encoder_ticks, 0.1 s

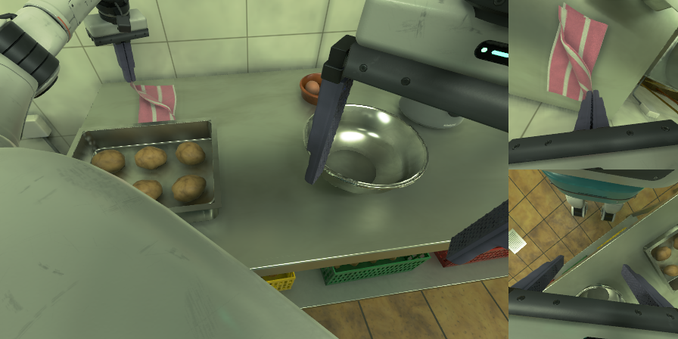R joints 118 9 -80 101 -60 97 -83, 304 26 254, 0 0 -100, 0 100 0, 128. L joints 74 65 -52 42 -125 95 -131, 439 730 81, -4 24 -97, -98 20 9, 2. Torso joints 371. Camera 131 47 455, 51 39 -77, 60 -80 0
3395,2152,1134,3201,1370,3153,1099,128,2891,2787,1452,2525,620,3132,555,2,371

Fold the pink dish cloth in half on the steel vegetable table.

3394,2152,1134,3201,1370,3153,1099,128,2933,2729,1410,2516,538,3129,590,5,371
